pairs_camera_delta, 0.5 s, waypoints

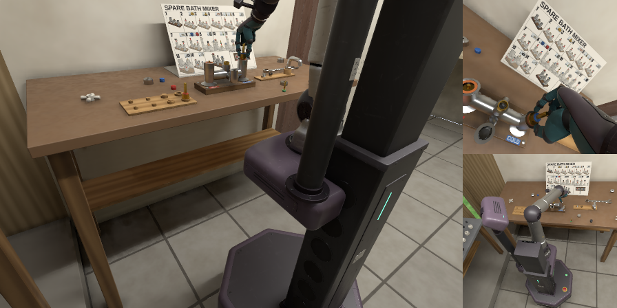R 47 -388 972, -5 84 54, -48 -49 73, 11, tips 8 28 124, 23 62 126, 7 45 69, -10 41 62, -21 41 56. Base. Camera 1151, 5 -84 -53

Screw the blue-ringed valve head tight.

position x=+0 y=+0 z=+0 grip=-11 thumb thumb_x=+6 thumb_y=+16 thumb_z=-1 index index_x=-1 index_y=-17 index_z=-3 middle middle_x=+0 middle_y=+0 middle_z=-1 ring ring_x=+0 ring_y=+0 ring_z=-1 little little_x=+0 little_y=+0 little_z=+0 | base forward=+0 left=+0 turn_left=+0.0
